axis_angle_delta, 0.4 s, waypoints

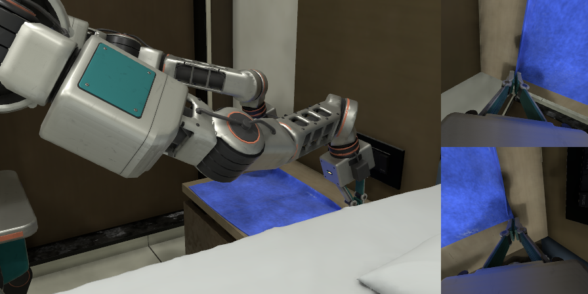R 917 -267 33, 33 0 -94, 94 -3 33, 1. L 909 103 34, 33 14 -93, -94 0 -33, 2. Camera 140 -1033 588, 45 82 -35, 88 -48 -1

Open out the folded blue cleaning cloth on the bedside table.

right position: 0.2 0.0 0.1; rotation: 0.25 -0.97 -0.07 0.6; gripper: 0.0
left position: 0.2 0.0 0.0; rotation: -0.19 -0.97 -0.15 0.5; gripper: 0.0
